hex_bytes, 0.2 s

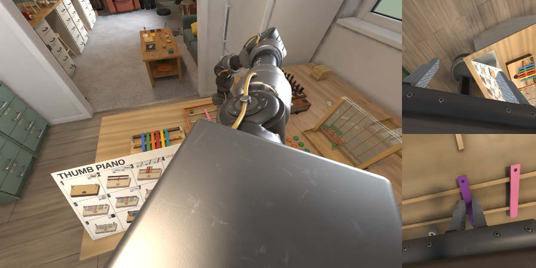R 122 654 695, 0 100 0, -96 0 -28, 13. L -568 217 58, 0 100 0, 41 0 91, 110. Head -66 52. Camera 1466, 0 79 62, 100 0 0

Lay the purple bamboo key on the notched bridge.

81684D6F0803805754FFF800800800800800800000800800
